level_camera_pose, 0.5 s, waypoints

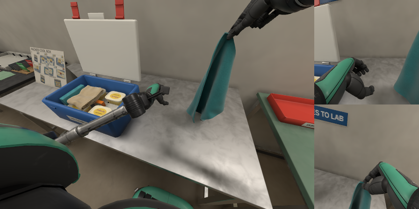R 218 74 366, -28 83 48, 42 -34 84, 0, tips 15 39 125, 17 52 126, 7 45 63, -10 43 56, -22 42 51. L 30 337 385, 55 77 32, 12 30 -95, 44, tips 15 -17 124, 21 -76 125, 4 -76 125, -12 -77 122, -28 -79 109. Base. Head 20 40. Camera 1333, -2 71 71, 100 3 0
R554519342472583548542466584000t500500500i500500500m500500500r500500500l500500500 L507584346555577532512530405044t500500500i500500500m500500500r500500500l500500500 B500500500 E500500

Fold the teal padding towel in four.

R552517346476583551549465580000t503527489i505476489 L513588342559569543541521411044
